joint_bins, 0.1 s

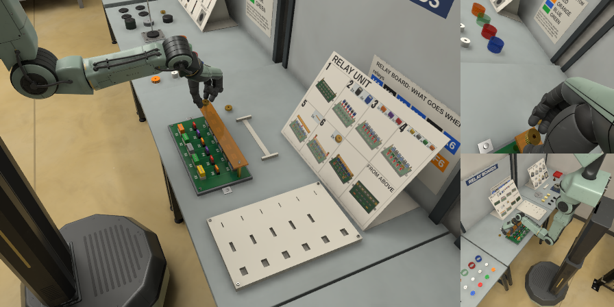R joints 10 -1 97 25 -69 -45, 546 19 93, 0 0 -100, 85 53 0, 28, tips 19 33 148, 31 80 150, 8 80 150, -13 48 80. Torso joints 813. Base. Camera 227 -876 784, 30 64 -71, 91 -42 -1

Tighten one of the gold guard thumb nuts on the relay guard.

131 135 120 138 114 100 62 128 128 128 128 128 128 128 128 128 128 128 128 128 128 128 128
